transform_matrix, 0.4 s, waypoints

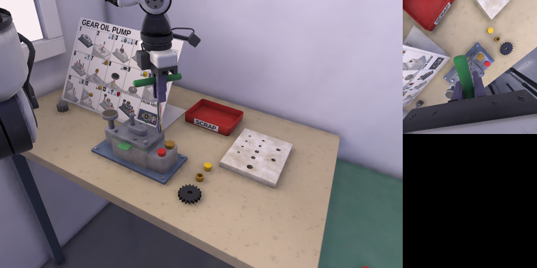R 622 18 197, 2 -1 -100, -53 -85 0, 16. Base. Camera 124 -335 517, 74 34 -58, 46 -88 7
matrix: 0.846 -0.532 0.021 0.622 -0.532 -0.846 -0.011 0.018 0.023 -0.002 -1.000 0.197; gripper: 0.016
base: 0.000 0.000 0.000

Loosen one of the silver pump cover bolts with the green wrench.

matrix: 0.886 -0.463 0.013 0.623 -0.463 -0.886 -0.016 0.019 0.019 0.008 -1.000 0.195; gripper: 0.000
